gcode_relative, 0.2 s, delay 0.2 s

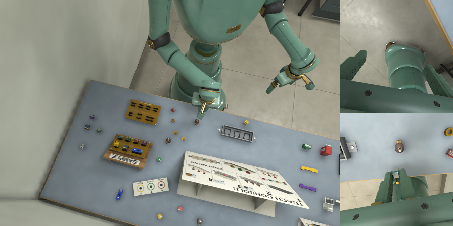R 317 -185 901, 0 0 -100, -52 -85 0, 15. L 372 176 941, 0 0 -100, 0 -100 0, 110. Base. Camera 616 -485 1896, -32 15 -94, 41 91 0

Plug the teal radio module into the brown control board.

T1 G91 G1 X-16.8 Y-24.9 Z0.2 A-0.4 B0.2 C7.3 S8.0
